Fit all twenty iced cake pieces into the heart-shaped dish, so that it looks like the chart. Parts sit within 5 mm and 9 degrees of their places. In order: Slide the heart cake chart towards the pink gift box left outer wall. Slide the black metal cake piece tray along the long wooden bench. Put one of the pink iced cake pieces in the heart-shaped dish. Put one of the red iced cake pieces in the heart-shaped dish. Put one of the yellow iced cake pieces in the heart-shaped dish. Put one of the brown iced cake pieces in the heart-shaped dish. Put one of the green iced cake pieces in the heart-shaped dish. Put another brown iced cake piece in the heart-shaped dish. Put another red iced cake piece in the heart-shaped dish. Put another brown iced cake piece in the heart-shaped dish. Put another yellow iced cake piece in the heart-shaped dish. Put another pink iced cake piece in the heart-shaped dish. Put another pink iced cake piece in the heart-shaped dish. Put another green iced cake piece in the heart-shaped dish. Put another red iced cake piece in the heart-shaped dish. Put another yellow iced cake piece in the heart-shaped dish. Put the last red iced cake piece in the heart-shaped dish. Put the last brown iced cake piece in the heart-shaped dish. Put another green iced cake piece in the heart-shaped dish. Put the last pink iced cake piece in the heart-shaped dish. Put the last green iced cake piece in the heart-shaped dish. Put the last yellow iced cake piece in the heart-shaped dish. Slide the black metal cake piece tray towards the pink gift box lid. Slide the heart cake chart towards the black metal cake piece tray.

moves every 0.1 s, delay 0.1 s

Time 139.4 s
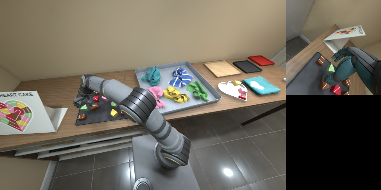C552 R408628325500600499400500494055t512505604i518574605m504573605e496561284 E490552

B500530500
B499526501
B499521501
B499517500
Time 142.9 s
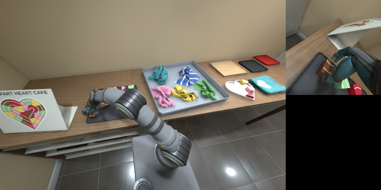C552 R405657326500600500400500494056t512505604i518574605m504573605e487571292 E490552

R501506501
R501504500
hold
hold
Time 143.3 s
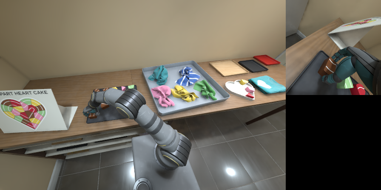C552 R405660326500600500400500494056t512505604i518574605m504573605e486573293 E490552

hold
hold
Rt500505500i500494500m500495500
hold
Rt500505500i500494500m500495500
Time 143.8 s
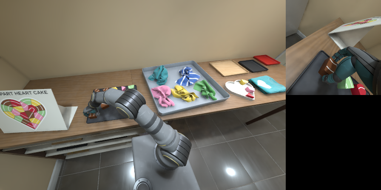C552 R405660326500600500400500494051t512507604i518571605m504571605e486573293 E490552

Rt500505500i500495500m500495500
Ri500495500m500495500
Rt500499500i499500500m500495500
Rt501504500i500499500m500501500
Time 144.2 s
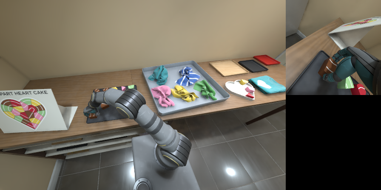C552 R405660326500600500400500494044t512510605i518566605m504566605e486573293 E490552

Rt501507500i500497500m500501500
hold
Ri500496500m500498500
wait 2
R501495501t500505499
R501490501
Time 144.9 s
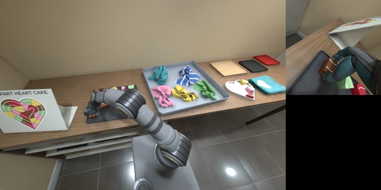C552 R405660326500600500400500494043t513511605i518567605m504567605e486573293 E490552

R501480500
R501470500
R500460500e505485485
R500453500
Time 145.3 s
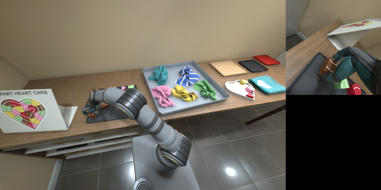C552 R405655326500600500400500494043t512511604i518567605m504567605e487571291 E490552

R500449500
R500447500
R501450501
R501455501
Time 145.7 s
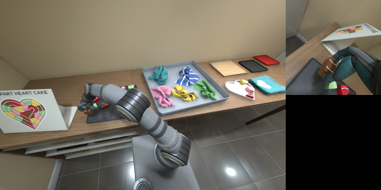C552 R405640326499600500400499494043t512511604i518567605m504567605e489566287 E490552

R502465501
R501475501
R501485500
hold
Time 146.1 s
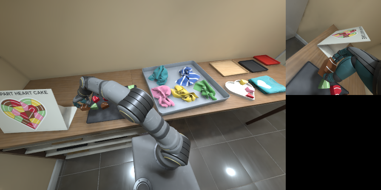C552 R405629326500600500400500494043t512511604i518567605m504567605e492563285 E490552

hold
hold
R501499501
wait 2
B500498500
B500494500
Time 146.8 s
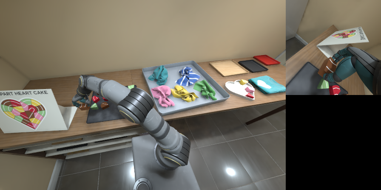C552 R405628326500600500400500494043t512511604i518567605m504567605e492563285 E490552

B500489500
B499485500
B499480500
B499475500
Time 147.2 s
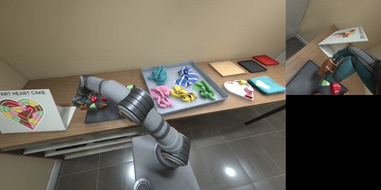C552 R405628326500600500400500494043t512511604i518567605m504567605e492563285 E490552

B499471500
B499467500
B499463500
B499458500
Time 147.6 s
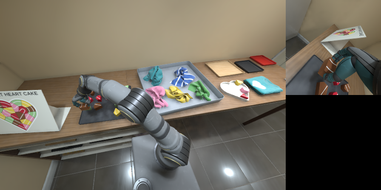C552 R405628326500600500400500494043t512511604i518567605m504567605e492563285 E490552

B499454500
B498451500
B498447500
B498444500
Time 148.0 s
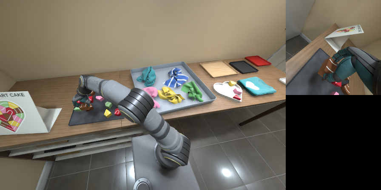C552 R405628326500600500400500494043t512511604i518567605m504567605e492563285 E490552

B498440500
B498437500
B498434500
B498432499
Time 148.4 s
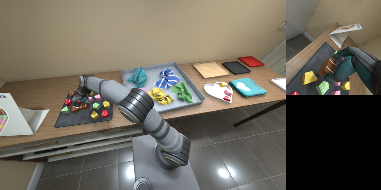C552 R405628326500600500400500494043t512511604i518567605m504567605e492563285 E490552

B498429499
B498427500
B498425500
B497424500
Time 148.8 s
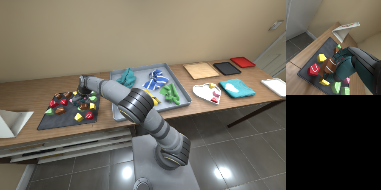C552 R405628326500600500400500494043t512511604i518567605m504567605e492563285 E490552

B497422500
B497421500
B498420500
B498420500
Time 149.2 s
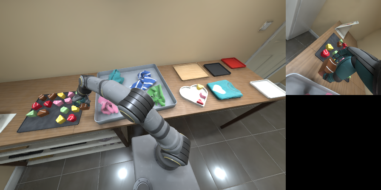C552 R405628326500600500400500494043t512511604i518567605m504567605e492563285 E490552

B498419500
B497419500
B497419500
B497420500
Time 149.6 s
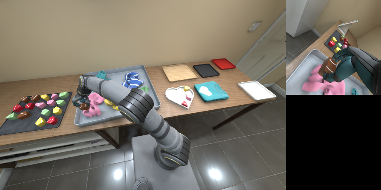C552 R405628326500600500400500494043t512511604i518567605m504567605e492563285 E490552

B497421500
B498422500
B498422499
B498424499
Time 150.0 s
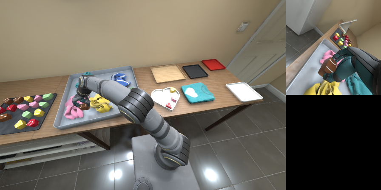C552 R405628326500600500400500494043t512511604i518567605m504567605e492563285 E490552

B497426500
B498428500
B498430500
B498433500
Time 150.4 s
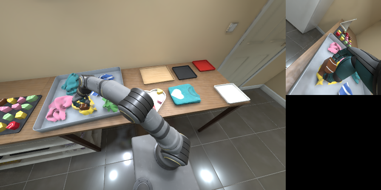C552 R405628326500600500400500494043t512511604i518567605m504567605e492563285 E490552

B498436500
B498439500
B498442500
B498445500
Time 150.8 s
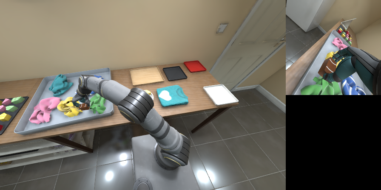C552 R405628326500600500400500494043t512511604i518567605m504567605e492563285 E490552

B498448500
B498452500
B499456500
B499460500
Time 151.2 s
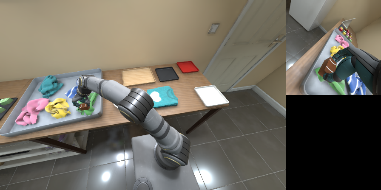C552 R405628326500600500400500494043t512511604i518567605m504567605e491563285 E490552

B499464500
B499469500
B499473500
B499477500
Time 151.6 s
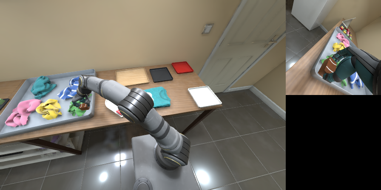C552 R405628326500600500400500494043t512511604i518567605m504567605e491563285 E490552

B499482500
B500487500
B500491500
hold
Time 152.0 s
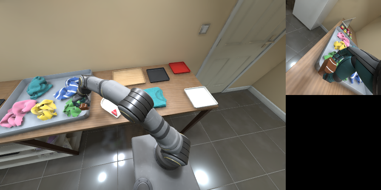C552 R405628326500600500400500494043t512511604i518567605m504567605e491563285 E490552

hold
hold
hold
hold
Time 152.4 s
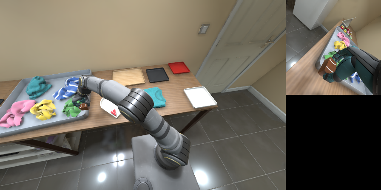C552 R405628326500600500400500494043t512511604i518567605m504567605e492563285 E490552

R506499503
R511500507
R522501515500499500500
R533501522500498500500
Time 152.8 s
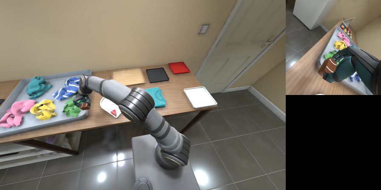C552 R406628327500600500400500494043t512511604i518567605m504567605e492562285 E490552

R545502529500497500500
R552502533500497500500
R557502536500497500500
R559501538499497500500
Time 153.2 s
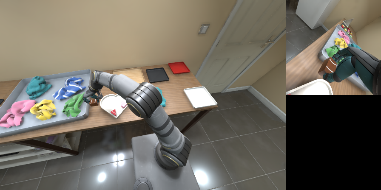C552 R419629335499600500400499492043t512511604i518567605m504567605e498560287 E490552

R560502538499496499500
R560503538499496499500
R560503538500496499500
R560504538e513502514
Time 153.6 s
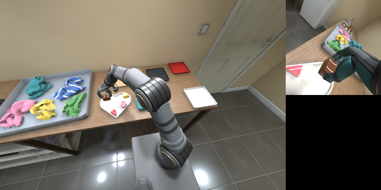C552 R437630346500600500401500488043t512511604i518567605m504567605e504558291 E490552

R560504539500497500500
R558507538500497500500
R551518534500497500500
R542532528500497501500
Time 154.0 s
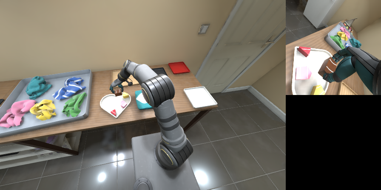C552 R455631358500600500401500485043t512511604i518567605m504567605e509559296 E490552

R528544518
R516548510500499502500
R508541503
R503530501
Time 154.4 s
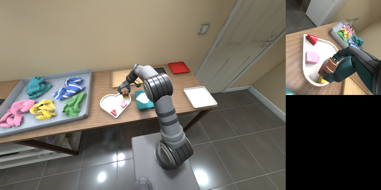C552 R464644363498600500402498482043t512511604i518567605m504567605e510563303 E490552

R502517500
hold
hold
hold
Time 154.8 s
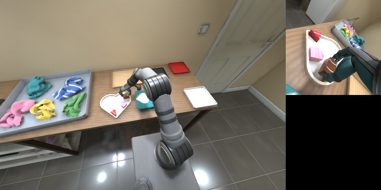C552 R464650363498600500402498482043t512511604i518567605m504567605e510566306 E490552

R501500500
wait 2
R501500500
R501501500
R501502500500500501500
R500504501
R500505501
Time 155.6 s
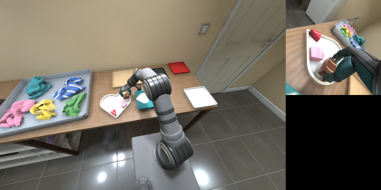C552 R465650363498600500402498483043t512511604i518567605m504567605e510566306 E490552

R501506501500499500500
R501506500
R501506500
R501506500
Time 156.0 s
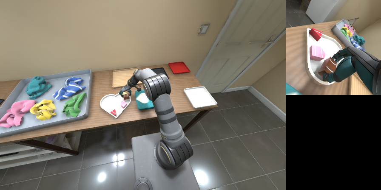C552 R464652364497600500402497482043t512511604i518567605m504567605e510567307 E490552

R501507500
R501507500
R501507500
R501507500
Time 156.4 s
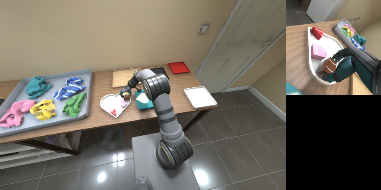C552 R465654364498600500402498482043t512511604i518567605m504567605e510568308 E490552

R501507501
R501506501
R500506501
R500506500
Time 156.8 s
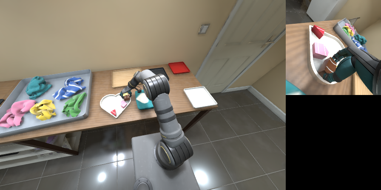C552 R465657364498600500402498482043t512511604i518567605m504567605e510569308 E490552

R500507500
R501506501e496503501
R502505502
R502503503
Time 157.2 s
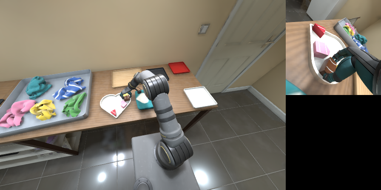C552 R464659364498600500402498482043t512511604i518567605m504567605e509570309 E490552

hold
hold
hold
hold
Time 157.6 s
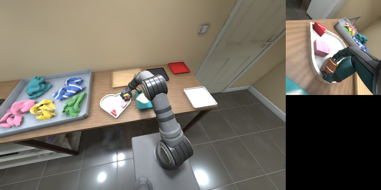C552 R465660364498600500402498482043t512511604i518567605m504567605e509571310 E490552

Rt500503500i499498500
Rt501500500i500499500m500499500
Rt500499500i500501500m500501500
Rt500498500i500502500m500502500
Rt500498500i500503500m500503500
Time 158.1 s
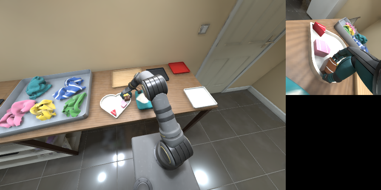C552 R465660364498600500402498482046t513509604i518568606m504567605e509571310 E490552

Rt500497500i500503500m500504500
Rt500498500i500503500m500504500
hold
Rm500501500
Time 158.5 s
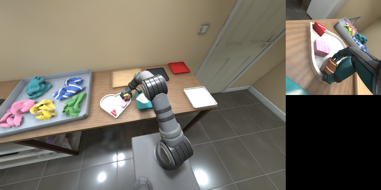C552 R465660364498600500402498482052t513507604i518571606m504572605e508571310 E490552

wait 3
R501495500
R501489500
R499476500500501500500
R495465498500502500500
R485457495500506500500
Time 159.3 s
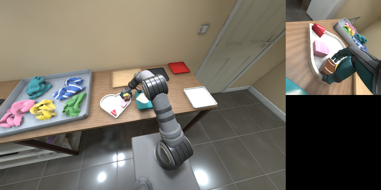C552 R465657364498600500402498482053t513507604i518572606m504572605e509569309 E490552

R474454490500511499500
R465454488500515499500
R459455486500518499500
R456457485499519499500
